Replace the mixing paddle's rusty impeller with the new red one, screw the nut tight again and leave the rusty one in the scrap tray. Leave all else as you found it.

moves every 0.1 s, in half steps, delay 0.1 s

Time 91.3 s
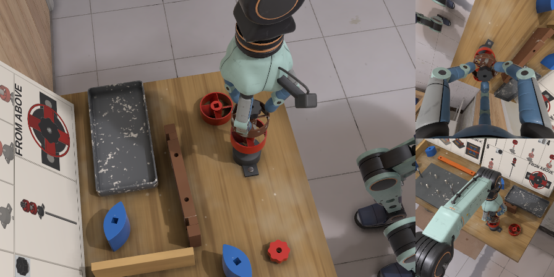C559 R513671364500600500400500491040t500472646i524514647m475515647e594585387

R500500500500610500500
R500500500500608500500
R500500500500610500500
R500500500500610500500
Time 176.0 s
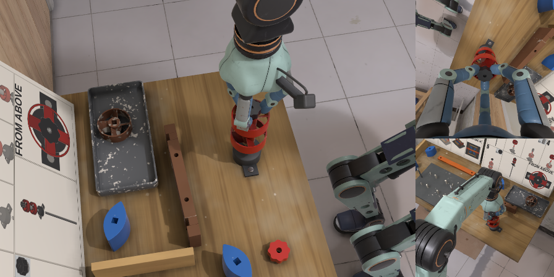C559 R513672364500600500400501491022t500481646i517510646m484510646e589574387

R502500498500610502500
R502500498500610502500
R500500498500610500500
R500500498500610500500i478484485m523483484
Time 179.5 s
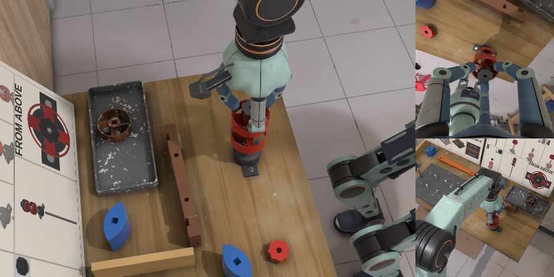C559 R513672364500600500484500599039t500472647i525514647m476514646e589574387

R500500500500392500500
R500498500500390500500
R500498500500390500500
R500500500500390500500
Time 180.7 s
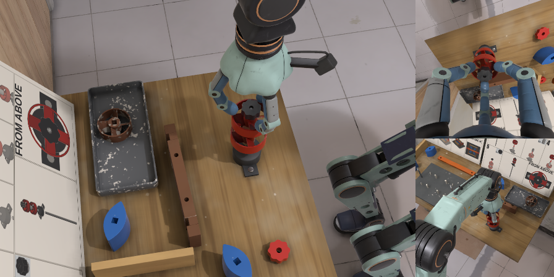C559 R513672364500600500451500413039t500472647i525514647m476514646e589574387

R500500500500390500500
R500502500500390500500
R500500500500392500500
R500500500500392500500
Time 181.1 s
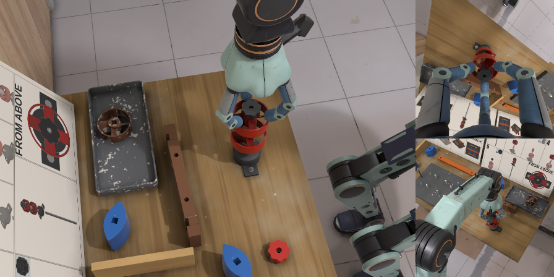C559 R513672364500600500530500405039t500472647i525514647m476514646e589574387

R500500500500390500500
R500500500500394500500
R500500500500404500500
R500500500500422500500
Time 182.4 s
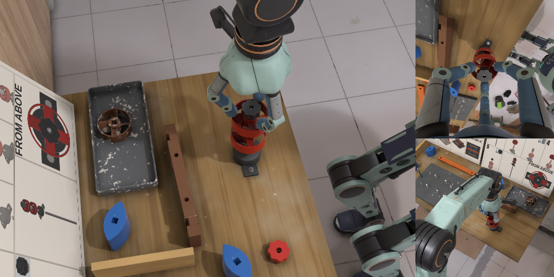C559 R513672364500600500600500505039t500472647i524513647m476514646e589574387

Rt500505500i495498500m504498500
Rt500505500i495497500m504498500
Rt500505500i495497500m504498500
Rt500501500i495497500m504498500
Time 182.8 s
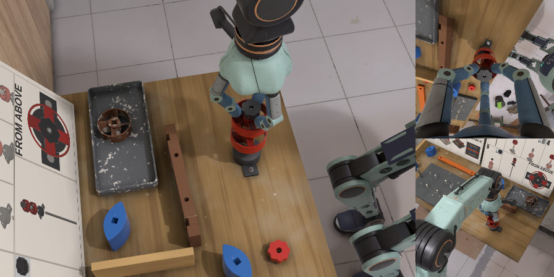C559 R513672364500600500600500505027t500479647i518511647m481511646e589574387

R500500500500502500500t500502499i498499499m500499500
R500500500500516500500t500510496i489493494m510494495
R500502498500532500500t500518492i479488487m519489489
R500500500500550500500t500523488i472485481m526485483
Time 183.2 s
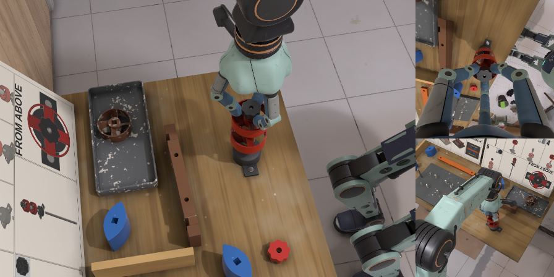C559 R513672364500600500600500497023t500480647i517509647m483510646e589574387

R500500500500568500500t500519490i475487484m522486486
R500500500500586500500t500516492i478489487m519487488
R500498500500600500500t500515493i479490488m518487489
R500498498500606500500t500517491i476489486m521486487
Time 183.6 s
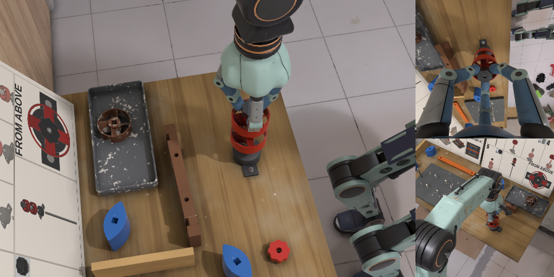C559 R513672364500600500583500444022t500481646i517509646m483511646e589574387

R500500498500606500500t500519490i474487484m523485485
R500500500500606500500t500520489i473487482m524484483
R500500500500606500500
R500500498500606500500
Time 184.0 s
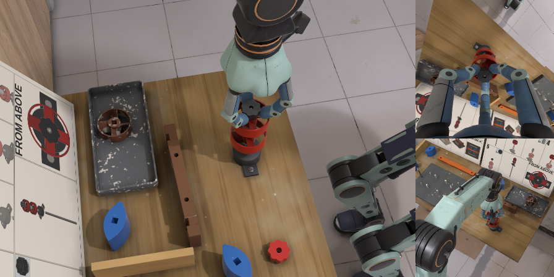C559 R514672364500600500518500402021t500482646i517509646m483511646e589574387

R500500498500606500500
R498500500500606500500
R498498500500606500500
R498498500500608500500
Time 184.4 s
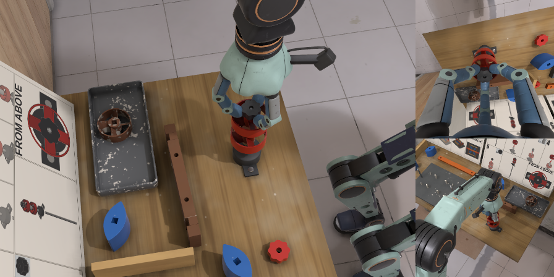C559 R514673364500600500442500418021t500482646i517509646m483510646e589574387

R498500500500606500500
R498500500500606500500
R500500502500606500500i473488483m524484484
R500500502500608500500
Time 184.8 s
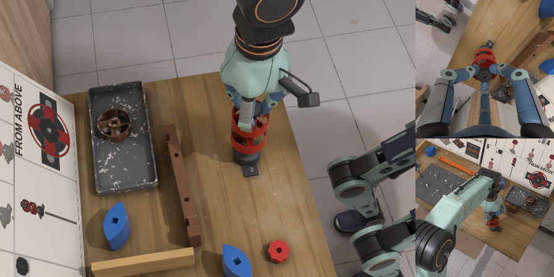C559 R513673363500600500401500485021t500482646i516509646m483510646e589574387

R500500502500606500500
R500500502500608500500
R500500500500608500500
R502500500500606500500
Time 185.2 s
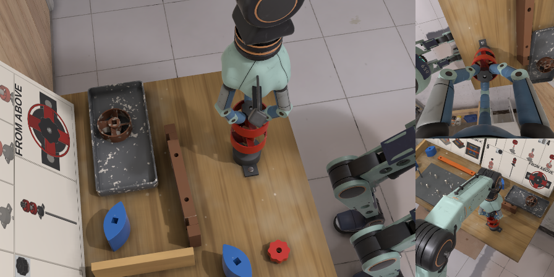C559 R513673363500600500420500560021t500482646i516509646m483510646e589574387

R502500502500606500500
R502500502500608500500
R502500500500606500500i472489483m524483483
R502500500500592500500
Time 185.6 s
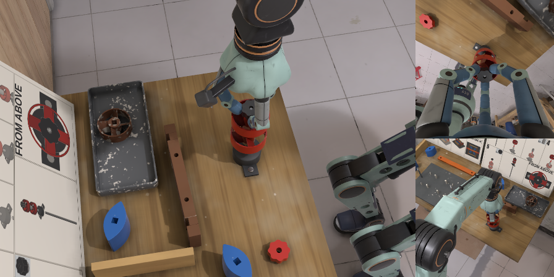C559 R513673364500600500487500599021t500482646i516509646m483510646e589574387

R504500500500578500500
R504500500500560498500
R504500500500542498500
R504500500500524500500
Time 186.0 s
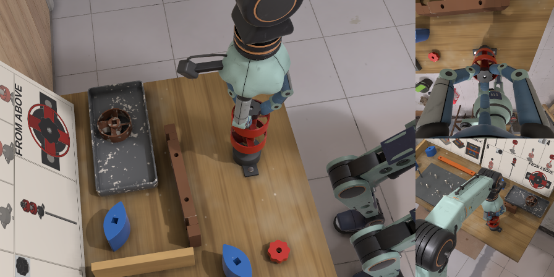C559 R513673364500600500539500592021t500482646i516509646m483510646e589574387

hold
hold
R500500500500500500500
hold
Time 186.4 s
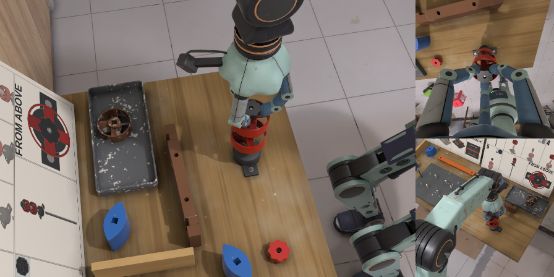C559 R513673364500600500546500589021t500482646i516509646m483510646e589574387

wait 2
Rt500517492i477490487m522486487
Rt500507497i490496496m510494496
Rt500499500i501500500m499500500
R502500500t500497500i502501500m498501500
Rt500496500i503502500m496502500
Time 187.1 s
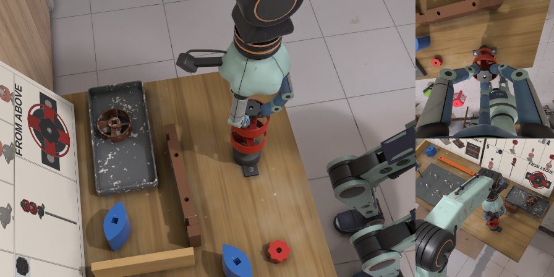C559 R513673364500600500546500589025t500480646i517510647m481511646e589574387

Rt500493500i507504500m494504500
Ri507504500m496503500
Ri504502500
hold
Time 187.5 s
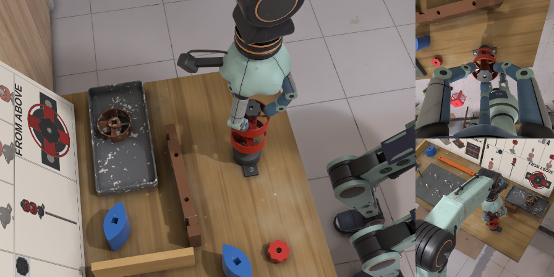C559 R513673364500600500546500589038t500473646i524514647m476514646e589574387

R500500500500486500500
R502498500500470498500
R502498500500452498500
R500500500500436500500
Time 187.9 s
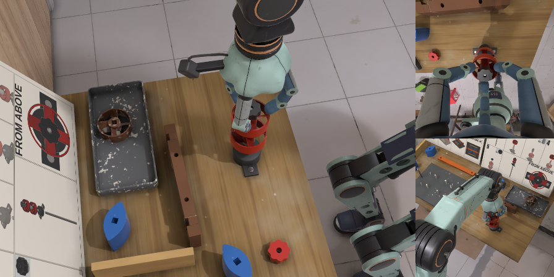C559 R513672364501600500532500595039t500472646i524514647m476514646e589574387

R500500500500420500500
R500500500500410500500
R500500500500406500500
R500502500500406500500
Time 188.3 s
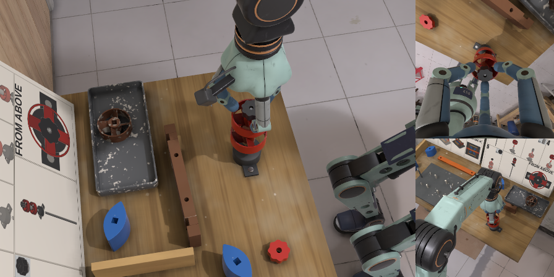C559 R513672364500600500471500596039t500472646i524514647m476514646e589574387

R500500498500406500500
R500500498500406500500
R500500500500406500500
R500500500500406500500
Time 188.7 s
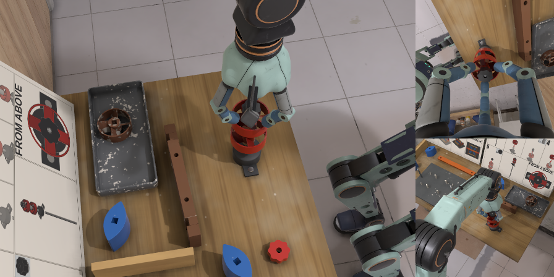C559 R513672363500600500416500554039t500472646i524514647m476514646e589574387

R500500500500404500500
R500500500500406500500
R500500502500414498500
R500500502500422498500
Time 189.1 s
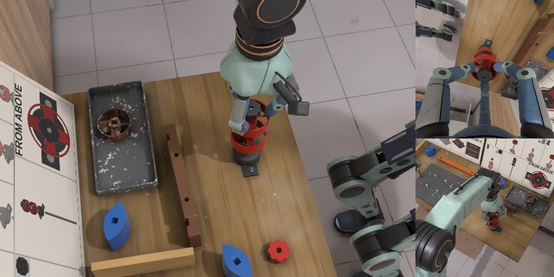C559 R514672364500600500401500487039t500472646i524514647m476514646e589574387

R500502500500438500500
R500502500500454500500
R500500500500472500500
hold
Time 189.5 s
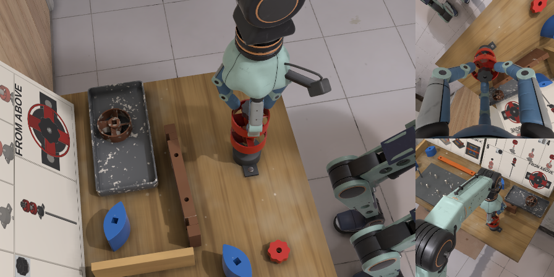C559 R514673364500600500415500447039t500472646i524514647m476514646e589574387

hold
Rt500503500i497498500m502498500
Rt500505500i496497500m504498500
Ri496497500m504498500
Rt500505500i496498500m504498500
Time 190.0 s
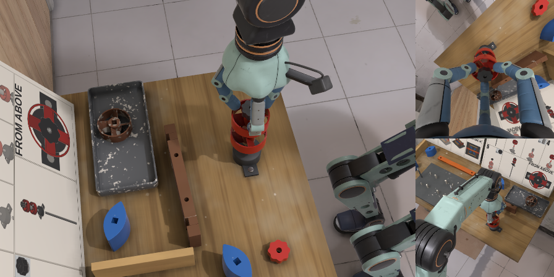C559 R514673364500600500416500445034t500475646i522513647m478513646e589574387

Rt500504500i495498500m504498500
Rt500505500i495498500m504498500
Rt500499500i495497500m499500500
Rt500510495i487492493m513492493
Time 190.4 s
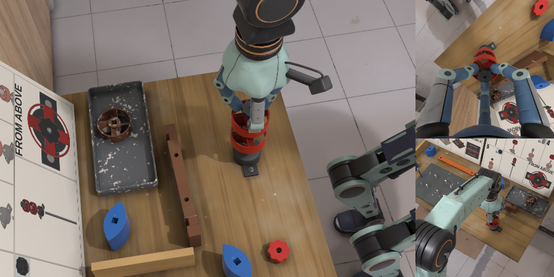C559 R514673364500600500416500446026t500480647i518510647m481511647e589574387

Rt500524487i472484480m529483481
R500500500500510500500t500526485i470482476m531482478
R500498500500522500500t500525486i471483477m530484479
R500498500500526500500
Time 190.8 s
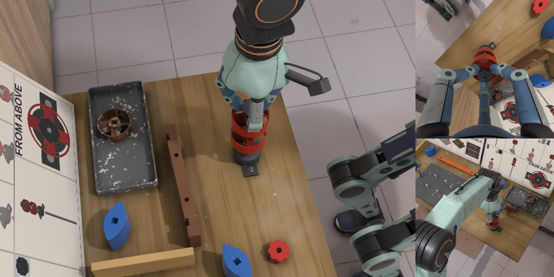C559 R514673364500600500413500450021t500481646i516509646m483509646e589574387

R500496500500528500500t500524487
R500496500500528500500
R500496500500528500500t500525485i468482475m531483477
R500496500500528500500t500527484i467481473m533482475
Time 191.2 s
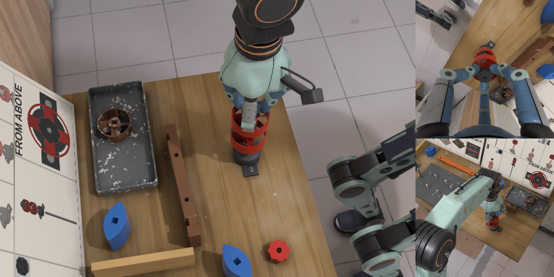C559 R514673364500600500405501469021t500481646i516509646m483509646e589574387

R500496500500526500500t500530481i464479468m536480471
R500496500500526500500t500532478i461477463m539479466
R500496498500528502500
R500496500500528502500
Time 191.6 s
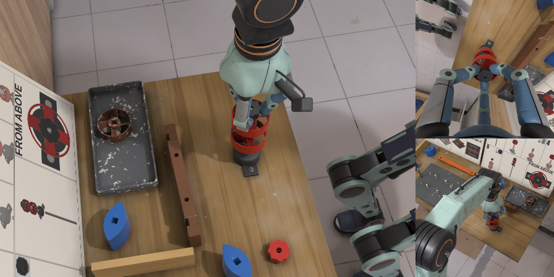C559 R514673364501600500401501489021t500482645i516509646m483509645e589574387

R500496500500528500500m538480467
R500496500500528500500
R500496500500528500500
R500496500500526500500
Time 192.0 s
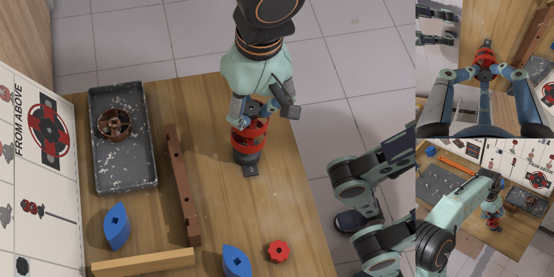C559 R514673364500600500401500510021t500482645i516509646m483509645e589574387

R500496500500528500500
R500496500500528500500
R500496500500528500500
R500496500500528500500
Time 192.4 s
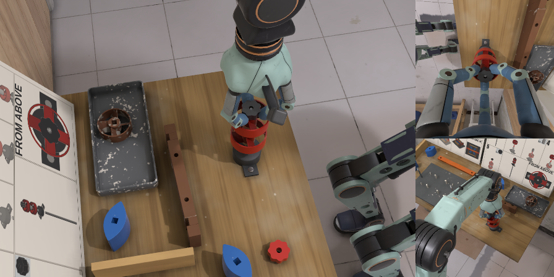C559 R514673364500600500405500531021t500482645i516509646m483509645e589574387

R500496500500528500500
R500496500500528500500
R500496500500526500500
R500496500500526500500
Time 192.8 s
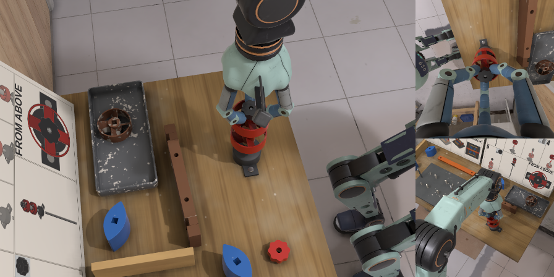C559 R513673364500600500413500550021t500482645i516509646m483509645e589574387

R500496500500528500500
R500496500500528500500
R500496500500528500500
R500496500500528500500
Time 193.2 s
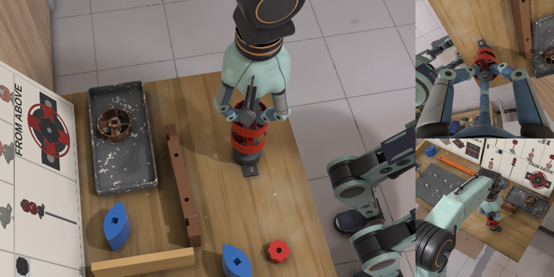C559 R513673364500600500426500567021t500482645i516509646m483509645e589574387

R500496500500528500500
R500496500500528500500
R500496500500526500500
R500496500500526500500
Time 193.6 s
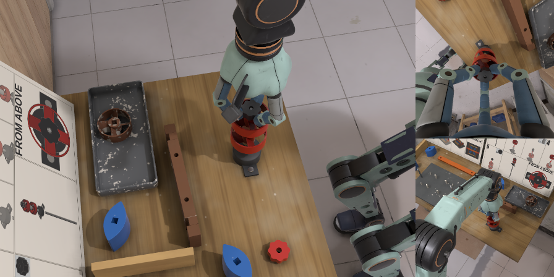C559 R513673364500600500441500581021t500482645i516509646m483509645e589574387

R500496500500528500500
R500496500500528500500
R500496500500528500500
R500496500500528500500t500531479i460477462m539481467
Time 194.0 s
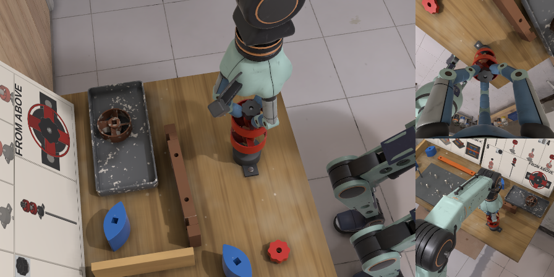C559 R513673363500600500459500591021t500482645i516509646m483509645e589574387

R500496500500528500500
R500496500500528500500
R500496502500526500500
R500496502500526500500
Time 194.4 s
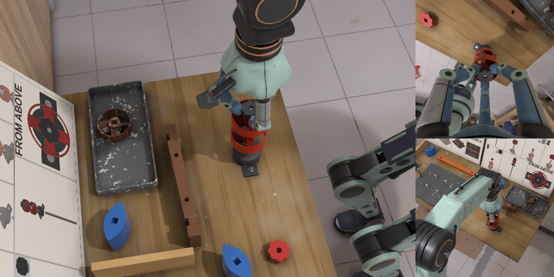C559 R513673363500600500479500598021t500482645i517509646m484510645e589574387

R500496500500528500500
R500496500500528500500
R500496500500528500500
R500496500500528500500
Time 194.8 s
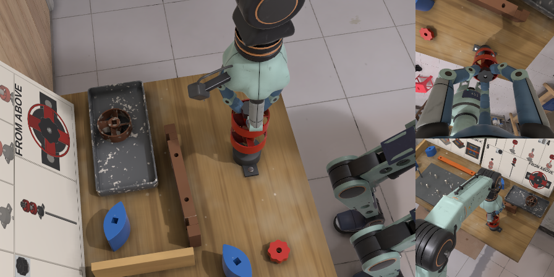C559 R513673363500600500499500600021t500482645i517509646m484510645e589574387

R500496502500528500500
R500496502500528500500
R500496502500528500500
R500496502500528500500
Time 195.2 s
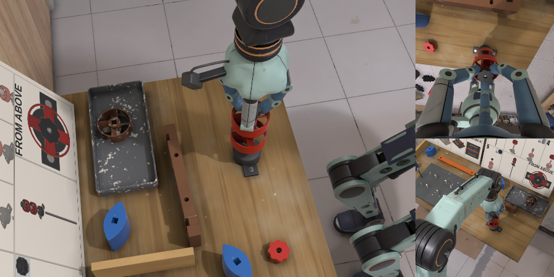C559 R513673363500600500521500598021t500482645i517509646m484510645e589574387

R500496502500528500500
R500496502500526500500
R502496500500526500500
R500496502500528500500
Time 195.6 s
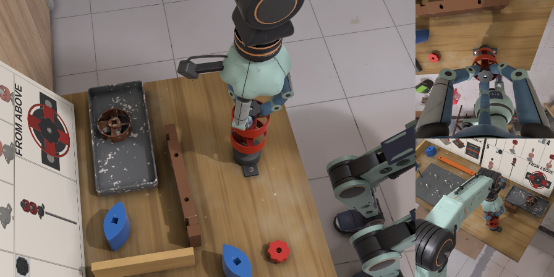C559 R513673364500600500540500592021t500482645i517509646m484510645e589574387

R500496502500528500500
R500496502500528500500
R500496502500528500500
R500496502500528500500
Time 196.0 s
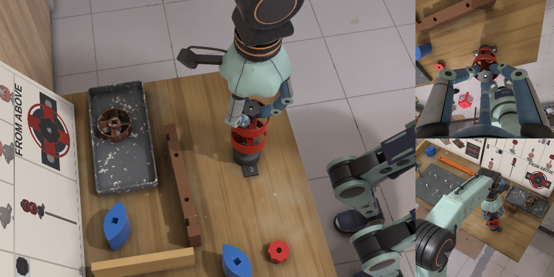C559 R513673364500600500558500581021t500482645i517509646m484510645e589574387

R502496502500526500500
R502496502500518500500
R502496502500508500500t501531480i459479462m537480468
hold
